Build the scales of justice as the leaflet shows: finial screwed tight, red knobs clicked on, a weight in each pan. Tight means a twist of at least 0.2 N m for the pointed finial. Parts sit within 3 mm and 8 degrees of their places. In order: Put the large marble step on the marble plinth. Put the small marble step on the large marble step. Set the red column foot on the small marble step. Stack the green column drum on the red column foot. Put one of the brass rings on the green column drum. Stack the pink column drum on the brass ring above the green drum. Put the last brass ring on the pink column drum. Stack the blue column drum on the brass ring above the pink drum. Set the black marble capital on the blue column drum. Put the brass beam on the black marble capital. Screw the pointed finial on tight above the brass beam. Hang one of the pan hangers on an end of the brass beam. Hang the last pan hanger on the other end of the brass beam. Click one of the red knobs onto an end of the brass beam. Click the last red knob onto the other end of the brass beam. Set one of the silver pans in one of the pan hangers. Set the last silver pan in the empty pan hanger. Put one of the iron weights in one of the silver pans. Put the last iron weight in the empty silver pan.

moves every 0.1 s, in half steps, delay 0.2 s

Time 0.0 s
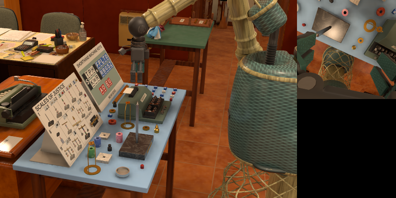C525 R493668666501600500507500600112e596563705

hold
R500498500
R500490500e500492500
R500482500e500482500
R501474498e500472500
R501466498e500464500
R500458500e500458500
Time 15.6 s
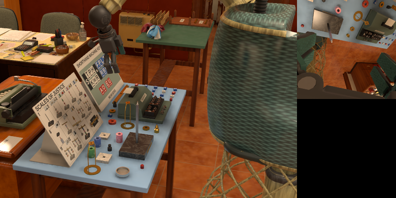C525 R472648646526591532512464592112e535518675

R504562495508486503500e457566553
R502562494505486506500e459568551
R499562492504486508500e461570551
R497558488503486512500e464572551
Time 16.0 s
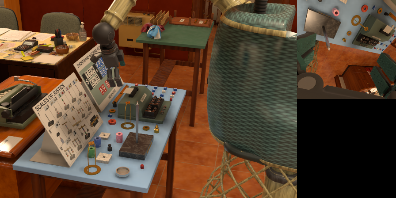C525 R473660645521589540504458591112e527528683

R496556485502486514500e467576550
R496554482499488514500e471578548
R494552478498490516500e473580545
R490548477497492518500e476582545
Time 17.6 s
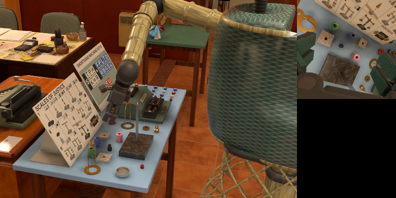C525 R465694626465589528510474596112e512595717

R492504484488506519500e508558516
R492500487490506517500e510550517
R494500488490504517500e511550516
R496498489489504514500e512544514
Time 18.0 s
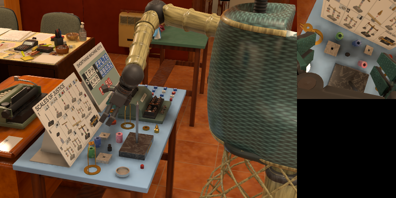C525 R462694622452585521517486597112e514610722

R496498492490506513500e510540513
R495498494492504511500e510534510
R495500494493504510500e508530509
R496496495494504508500e506526505
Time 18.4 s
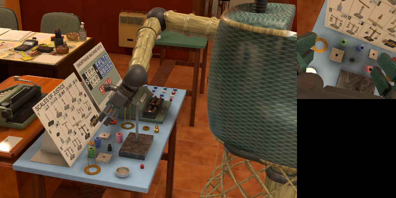C525 R461694621446582517521494597112e516617724

R498498496495504506500
R498498499497502508500
hold
R501500498499500502500
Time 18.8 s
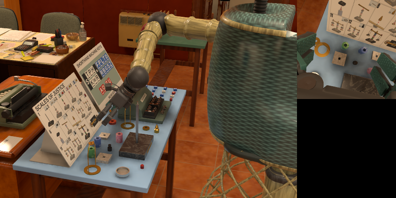C525 R460694620442580516524499597112e517623725

hold
hold
R504524498500500500460e501522498
R510552500e502540494
R516578499e504552495
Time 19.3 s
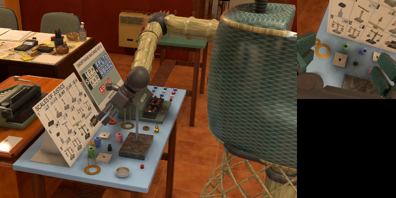C525 R461694620440579515524500597112e518623726

R516588499500500500500e505558494
R512596501e504558491
R503596502e504554491
R492592504e506552489
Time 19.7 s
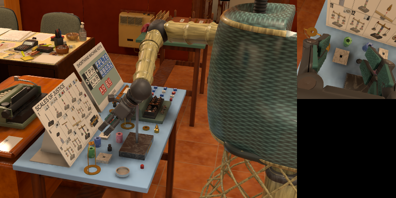C525 R463709619440579515524500597072e518633725

R484584505e506548489
R482568504e504538491
R486546502e503528492
R493522500
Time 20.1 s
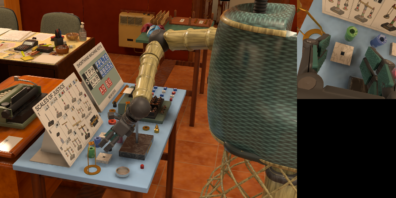C525 R462728621441579516525500597072e519645723

hold
R502504501
hold
hold
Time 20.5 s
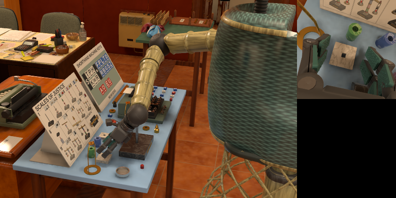C525 R460734621440579515524500597072e520648722

Re482466491
R499504502500500497500e466436482
R497498500e460426473
Re462424471
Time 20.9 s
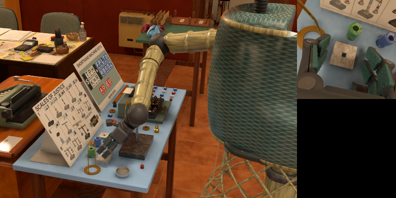C525 R460735621440579515524500597072e518646721

Re462424467
R501498498e463428460
Re466430459
R501500498e468432456
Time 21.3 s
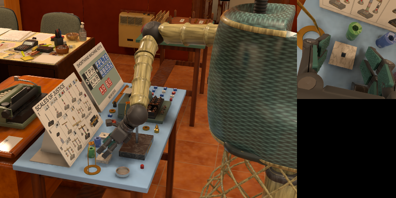C525 R460735621440579515524500597072e510630715

Re467430450
R502500501e469430444
Re472432444
R500500500501500498500e475436441
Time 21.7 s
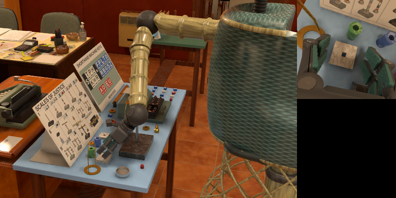C525 R460735621440579515524500597072e503615706

Re475436434
hold
R500498500e495480484
hold
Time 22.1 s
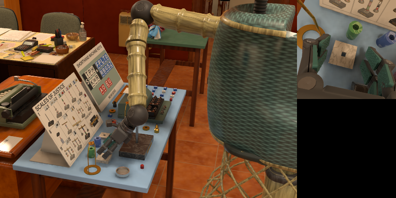C525 R460735621440579515524500597072e497601694

hold
hold
hold
hold
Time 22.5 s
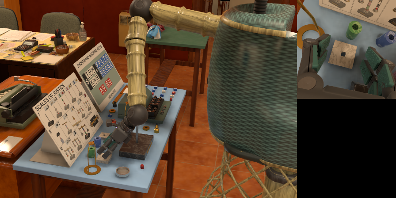C525 R460735621441579515524500597072e497599691

hold
hold
hold
hold
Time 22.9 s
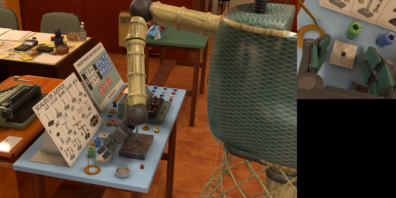C525 R460735621441579515524500597072e497599691

R490518503502502501497
R484534505
R482538504
R486528502
R494514501
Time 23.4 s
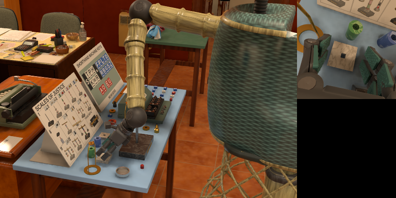C525 R458739621441579516525499597069e496602691

R500504500
R500500500
hold
R500500500500500500482
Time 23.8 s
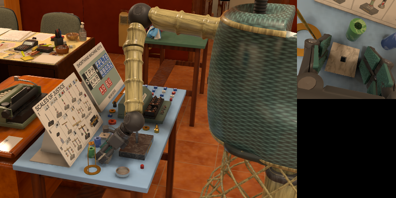C525 R456742622441579516525499597069e496606690

hold
hold
hold
R500494500
R500470500
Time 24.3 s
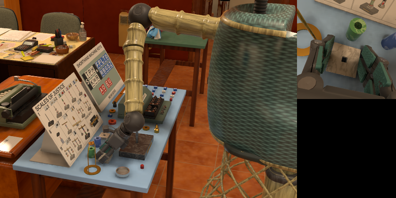C525 R456742622441579516525499597057e496606690

R503442500500500497500
R504418501497500488500
R506410502495500476500
R506420502494494471500
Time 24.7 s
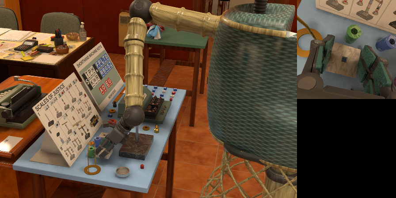C525 R457734622442580516525499597057e497600691

R507436500494488468500
R504446501494482471500
R503450500496478472500
R503452500498476473500
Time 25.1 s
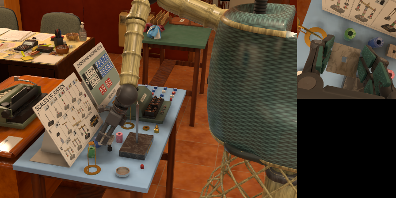C525 R458719622459591509519498598057e502579694

R503452500498474473500
R502452501500472477500
R502452501500470480500
R504454501501466486500
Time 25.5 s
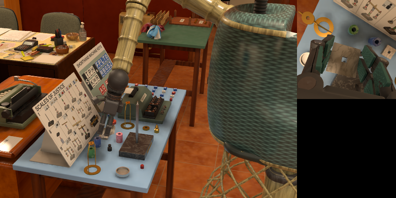C525 R459707623478598501498498600057e509560691

R503452502500464490500
R503452502502464494500
R502454501501466498500e522492537
R503454500500464500500
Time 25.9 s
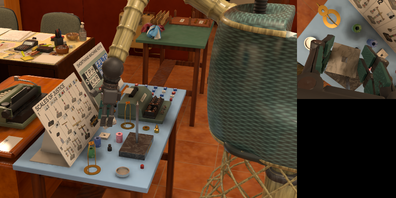C525 R460697623486599497472499596057e514555696

R505456504500464500500
R509456504500464500500
R511456506500464500500e528498539
R516458509500464500500e529502542
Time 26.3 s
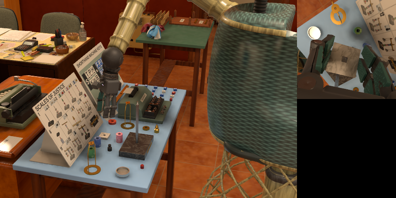C525 R461689623487599494450499587057e518554702

R520464513501464498500e530502543
R527468518500464500500
R532474521499466502500
R533480522495466504500
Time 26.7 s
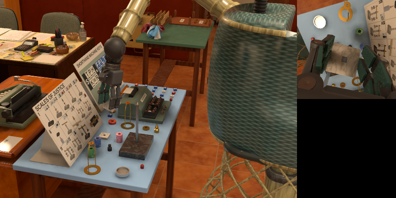C525 R465680626490599491429499570057e524553710

R536486522491468506500
R535492524484470508500
R535498524477474510500e561550589
R533502522474476511500e565564594
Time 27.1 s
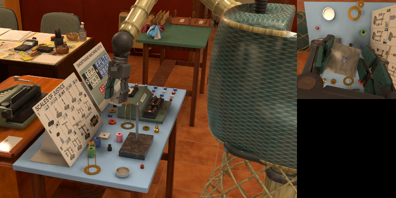C525 R472677630489598484414499550057e533555722

R533502522474478511500e568568589
R532502521473480510500e573576585
R534502521470482510500
R542502527468486509500
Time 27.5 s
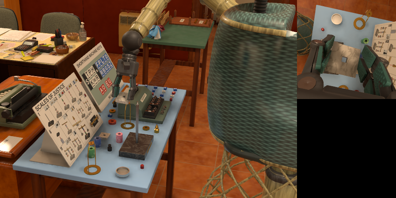C525 R479677635486592464406499534057e547566740

R548504533470490507500
R548504533479496504500
R541504526489498502500
R524502511
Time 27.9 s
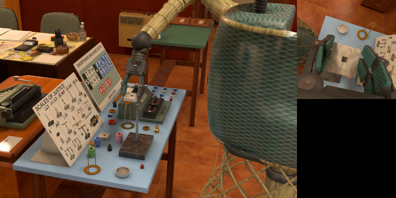C525 R489678641485581444403499525057e566584757

R506502502500500500500
hold
hold
R502510497501500498500
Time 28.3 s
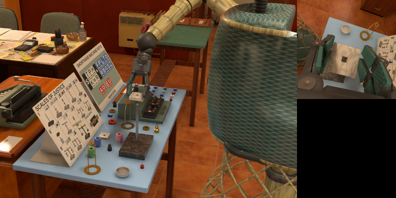C525 R493679644484579441403499525057e576589761

R504520495e488512496
R502526494501500498500
R500526497
R500526500
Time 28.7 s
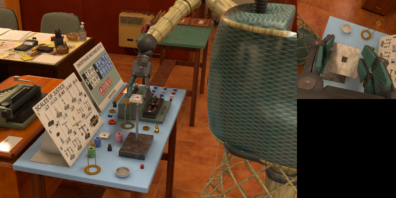C525 R494682643485580442403500525057e574589761

R500528500500498500500
R500540500
R500558500e481524498
R500570500e476534495
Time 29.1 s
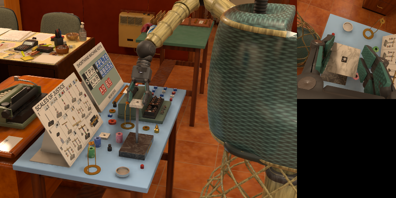C525 R494688643486580441403500524057e572592761

R500578500e475536496
R499582502e474538495
R499582502e470540490
R499582502e473538492
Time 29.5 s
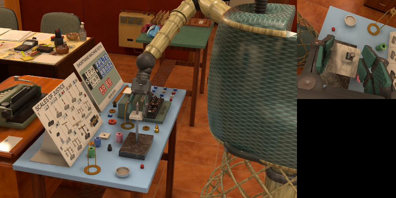C525 R494704643486580441403501524057e567599760

R499582502e473542490
R499580502e474546488
R499578502e476544489
R499566502
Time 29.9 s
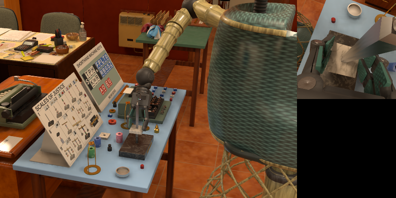C525 R494722643486580441403501524057e561608758

R499548502
R499526502
R499506502
hold
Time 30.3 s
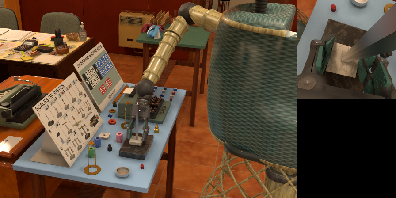C525 R494735643486580441403501524057e556617756

hold
R499500502500502500514
R499500502500502500510
hold
hold
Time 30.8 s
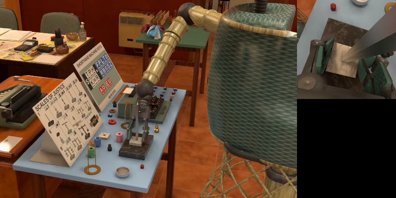C525 R494735643486580441403501525064e556617756

R503490512
R510476537500498500500e551494526
R512462564e580490537
R505452584e594488541
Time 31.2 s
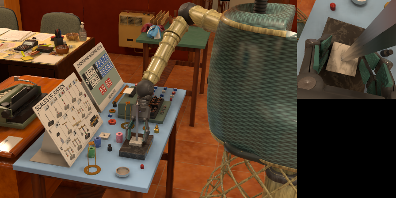C525 R494734644486580442403501525068e557616757

R482446587500500500500e584492531
R459448581e557496521
R431456561e514496505
R410464537e470494490
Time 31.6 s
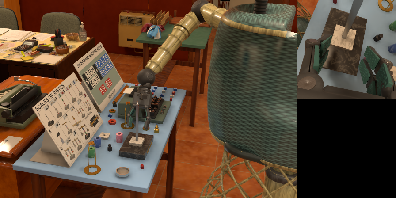C525 R493723663486580441403501524068e578614765

R400488517e440506480
R397518507
R405548503500502500500e426538469
R416566502e434552468
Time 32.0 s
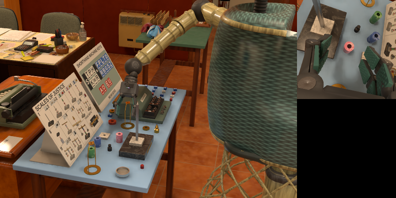C525 R474719671487580441403501524068e568616761

R433568499502502501500e441552468
R450556500e455540473
R470538500e476530485
R487514500e494512495
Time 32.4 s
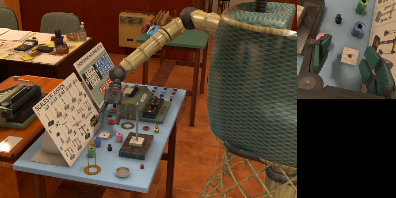C525 R459730672487580441403502524068e557624756

Re500500500
hold
hold
R500520487500500500493
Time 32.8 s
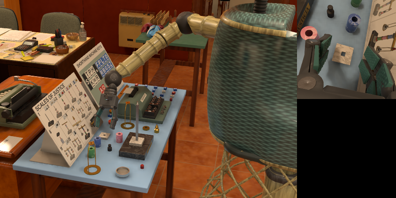C525 R455734672486580441403501525068e554628754

R500538480
R498542479
R495532486
R499518492
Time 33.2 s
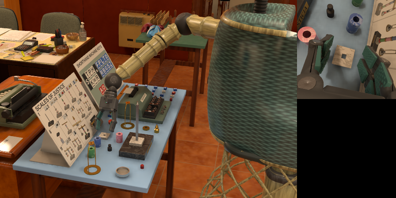C525 R455739669486580441403501524060e552630753

hold
hold
hold
hold
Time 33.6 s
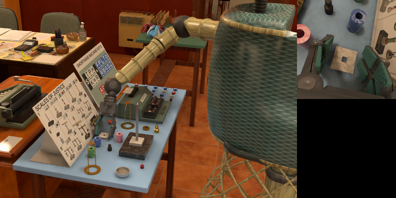C525 R455743668486580441403501525061e550632751

R501500498500500500478
hold
hold
R498500499
R501484498
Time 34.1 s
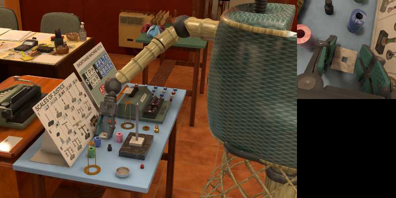C525 R455743668486580441403501525045e550632751

R502456497
R509426494500500500504e518454516
R520406487e521440518
R526398482e526432519
